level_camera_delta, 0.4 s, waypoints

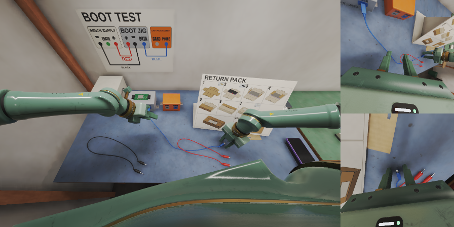R 289 586 217, -15 99 -8, 47 0 -88, 30. L -86 442 288, 54 80 25, 84 -50 -22, 32. Base. Head -13 55. Camera 601, 0 82 57, 100 0 0

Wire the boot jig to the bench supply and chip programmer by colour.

R500500500500501500470 L500500500 B500500500
